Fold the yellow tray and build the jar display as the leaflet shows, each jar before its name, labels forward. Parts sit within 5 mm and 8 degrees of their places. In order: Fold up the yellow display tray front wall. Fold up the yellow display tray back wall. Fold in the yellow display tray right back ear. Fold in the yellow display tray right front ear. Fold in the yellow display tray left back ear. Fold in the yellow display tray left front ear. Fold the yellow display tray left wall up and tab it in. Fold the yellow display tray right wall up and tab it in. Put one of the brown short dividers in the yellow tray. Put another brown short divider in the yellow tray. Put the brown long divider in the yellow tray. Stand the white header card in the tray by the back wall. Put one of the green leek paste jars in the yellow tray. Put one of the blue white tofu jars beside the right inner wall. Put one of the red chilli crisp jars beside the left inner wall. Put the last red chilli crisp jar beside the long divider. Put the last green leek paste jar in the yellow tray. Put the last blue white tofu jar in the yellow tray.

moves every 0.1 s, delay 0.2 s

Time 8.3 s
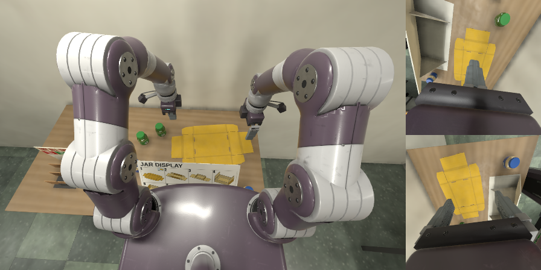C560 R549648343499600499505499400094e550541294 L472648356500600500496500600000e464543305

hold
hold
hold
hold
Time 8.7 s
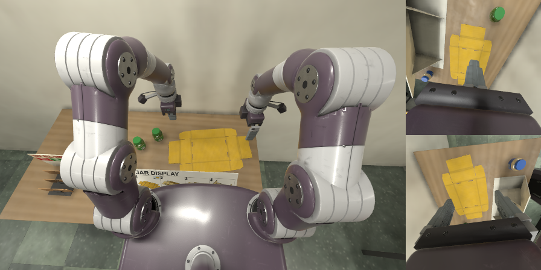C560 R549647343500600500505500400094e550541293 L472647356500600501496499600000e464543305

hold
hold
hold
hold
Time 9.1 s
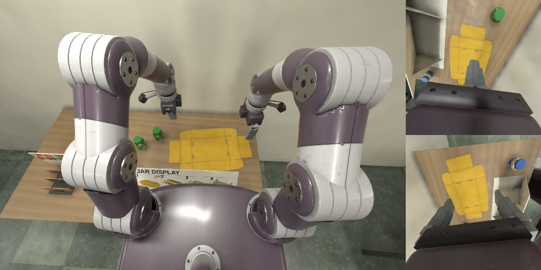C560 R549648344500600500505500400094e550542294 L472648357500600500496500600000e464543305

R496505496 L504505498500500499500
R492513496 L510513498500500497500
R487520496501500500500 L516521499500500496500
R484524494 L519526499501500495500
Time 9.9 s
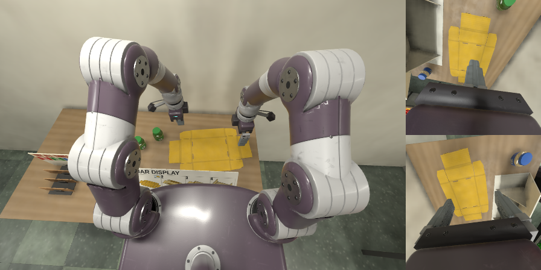C560 R541660341500600500505500400094e545547301 L482661357508600501495500600000e468551313

R485528494502500501500 L517529499501499493500
R487528494 L516528499501499493500
R489528494501499500500 L515528500501500494500
R491528495 L514529501501500494500
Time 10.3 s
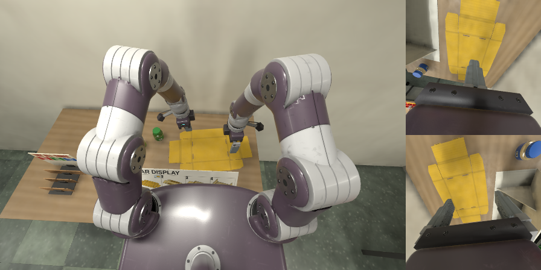C560 R534673339500600502505502400094e540555307 L489674356517599501494500600000e471559320

R492529495502500500500 L513530501501499494500
R493530494502500501500 L512530500501499494500
R495528496 L512529499501500493500
R497529497501499500500 L512528499501500493500
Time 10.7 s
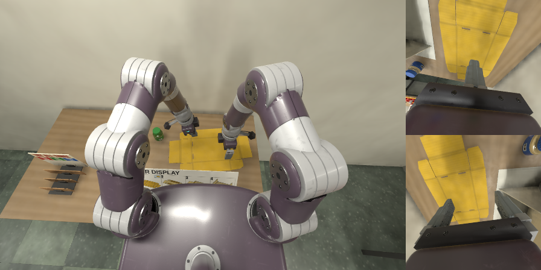C560 R531686337500600503506503400094e536564313 L495687357525597502493500600000e473571325

R498529498 L512528499501499495500
R499529498 L511528499501499496500
R500529498 L509529499
R500530498 L507529500
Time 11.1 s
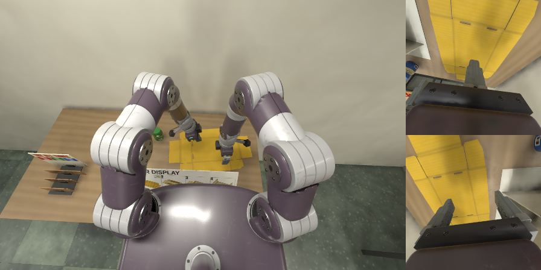C560 R529699336500600504507504400094e534575318 L500700357532595502493500600000e474584327

R500531497 L506530501
R501531495501500500500 L505530502
R501528496 L505528501
R501524498 L504525499
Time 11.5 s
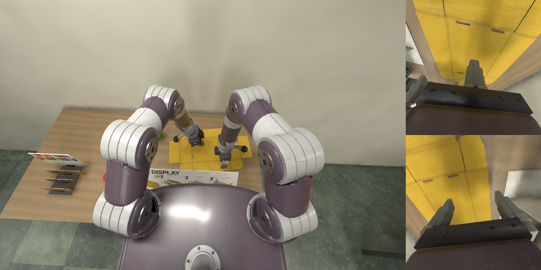C560 R529713336500600504507504400094e533589319 L503713357534594502493500600000e476596329

R501518498 L503519499
R501512498 L502513499
R500505498 L501506499
hold
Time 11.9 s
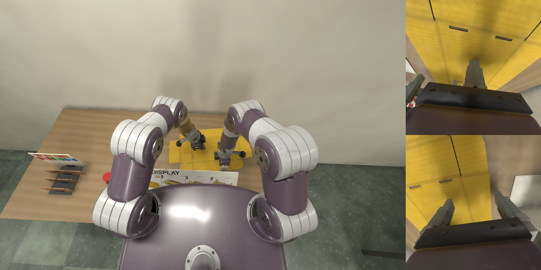C560 R530723335500600504507504400094e534598318 L505723357534594502493500600000e477605329

hold
hold
hold
hold
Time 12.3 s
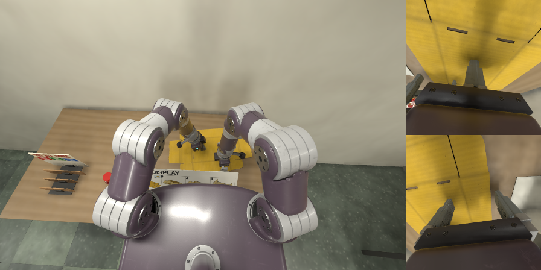C560 R530723335500600504507504400094e534598318 L505724357534594503493500600000e477606329

R500499500
hold
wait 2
L500501499
L500505499
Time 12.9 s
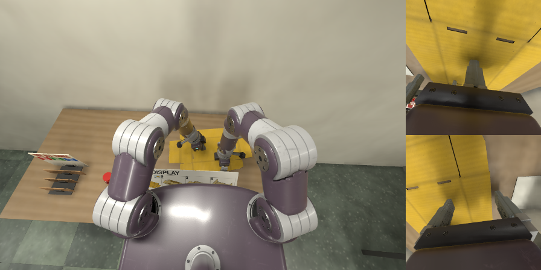C560 R530723335500600504507504400094e534598318 L505724357534594503493500600000e477606329

L500508499
L500508499
L499507499
hold
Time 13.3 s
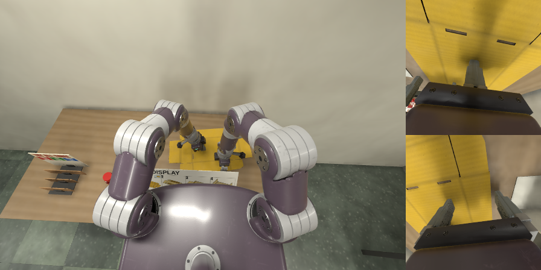C559 R530723335500600505507505400094e534598319 L505726358534594503493500600000e477608330

L499506499500500500500
L500505499
hold
R500499500 L500504499
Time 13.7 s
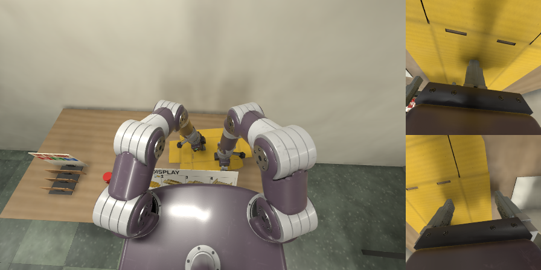C559 R530724335500600505507505400094e533598319 L505726358534594503493500600000e477608330

hold
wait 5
R500501500
R500504500
R500505500
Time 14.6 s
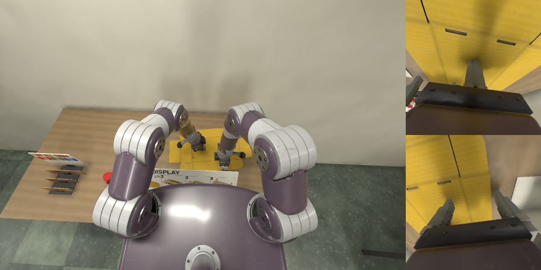C559 R530724335500600505507505400094e534598319 L505726358534594503493500600000e477608330

R499505499
R499504499
R500503499
R500502499
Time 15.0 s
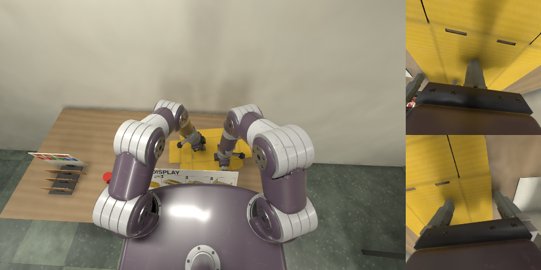C559 R529726335500600504507504400094e533601319 L505726358534594503493500600000e477608330

hold
R499501500
hold
R500499500
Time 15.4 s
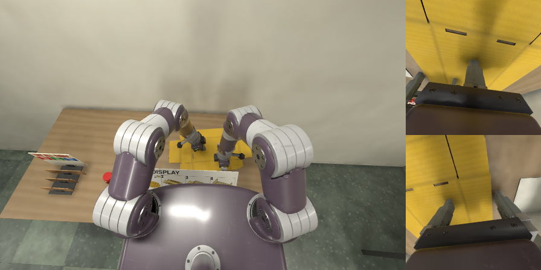C559 R529727335500600504507504400094e533601319 L505726358534594503493500600000e477608330

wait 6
R499500500
R499500501
R500500502
R500500499
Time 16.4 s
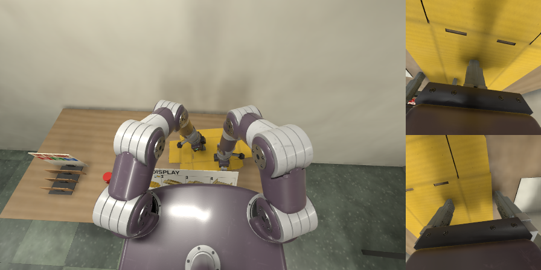C559 R529727335500600504507504400094e533601319 L505726358534594503493500600000e477608330

hold
hold
hold
hold
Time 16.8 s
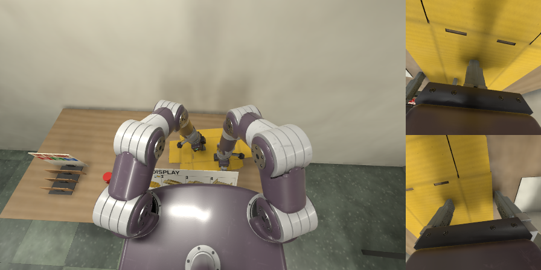C559 R529727336500600504507504400094e533601319 L505726358534594503493500600000e477608330

hold
R500499500
R500499501
R500499502
R500499502
hold
R499499501
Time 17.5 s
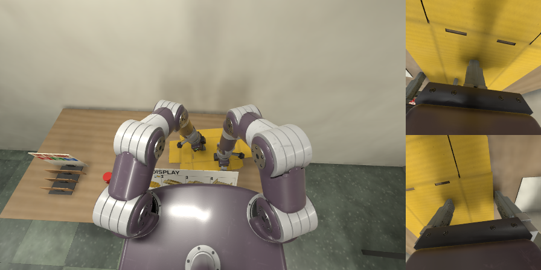C559 R529727336500600505507505400094e533601320 L505726358534594503493500600000e477608330

hold
hold
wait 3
R500501500
hold
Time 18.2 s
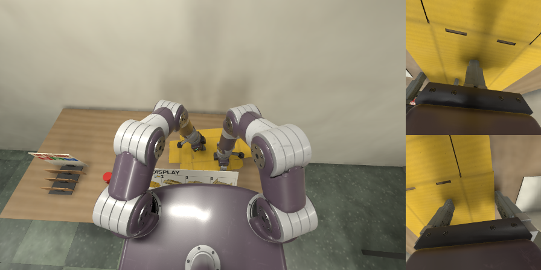C559 R529727337500600505507505400094e533601320 L505726358534594503493500600000e477608330

R500501500
hold
R500501501
hold
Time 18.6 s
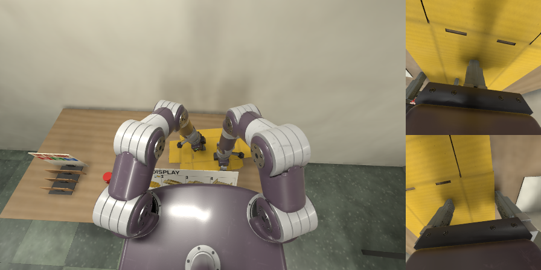C559 R529727337500600504507504400094e533601321 L505726358534594503493500600000e477608330

hold
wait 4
R501500502
hold
hold
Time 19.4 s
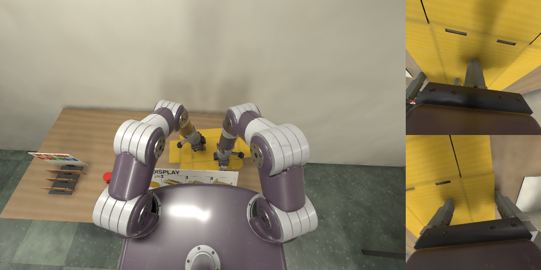C559 R529727337500600504507504400094e533601321 L505726358534594503493500600000e477608330

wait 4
L500505499
hold
hold
R500500503
hold
hold
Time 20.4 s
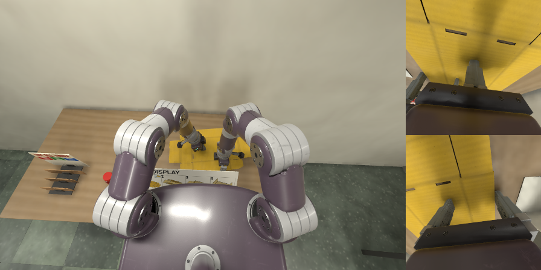C559 R529727337500600504507504400094e533601322 L505726358534594503493499600000e477608330

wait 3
R500499504
hold
R500498503
R500497503
R500496503
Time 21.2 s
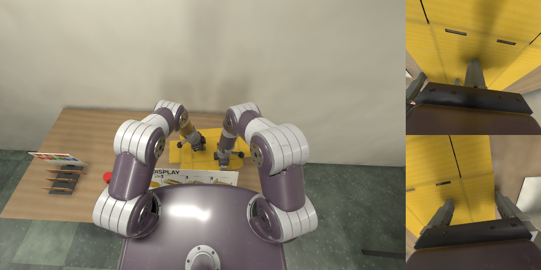C559 R529727337500600504507504400094e533601322 L505726358534594503493499600000e477608330

R499496503
R499495502 L500504498
R499494503
R499494503 L500505498
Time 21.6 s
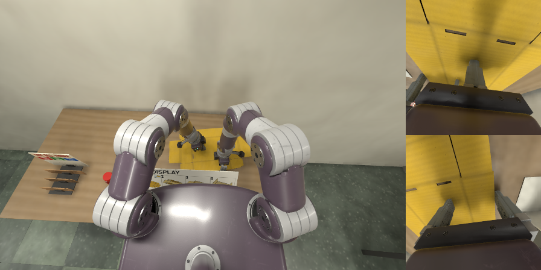C559 R529726338500600504507504400094e533600321 L505726358534594503493499600000e477608330

R500494501
R500494501
R500494502
R500494503
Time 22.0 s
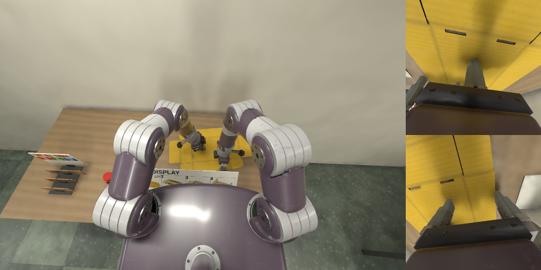C559 R529723339500600505507505400094e533598322 L505726358534594503493499600000e477608330

R500493504
R500494504
R499494505
R499494505
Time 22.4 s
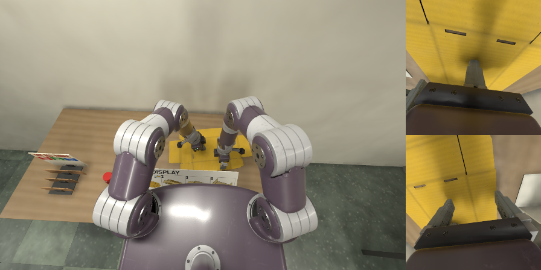C559 R529721340500600505507505400094e533595323 L505726358534594503493499600000e477608330

R500495504
R500496504
R500497504
R499498503 L500504498
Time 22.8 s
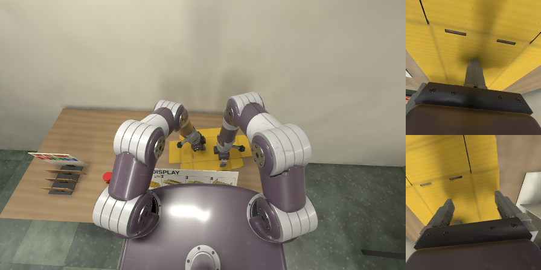C559 R529719342500600505507505400094e533593325 L505726358534594503493499600000e477608330

hold
R500499500
hold
L500505498
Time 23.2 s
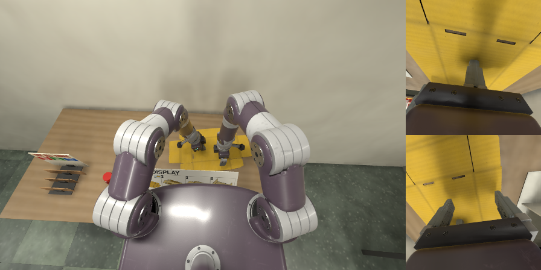C559 R529718343500600505507505400094e533593325 L505726358534594503493499600000e477608330

L500506498
L500508498
L500509498
L500510498
hold
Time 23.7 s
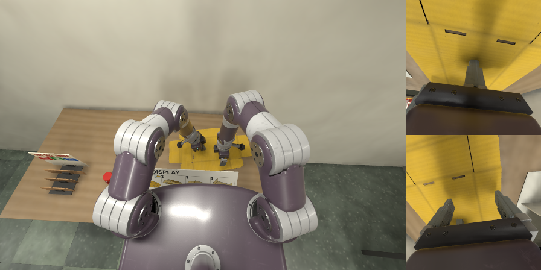C559 R529718344500600505507505400094e533593326 L505726358534594503493499600000e477608331

hold
hold
L500511498
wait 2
R499501498
R498502495
R497503493
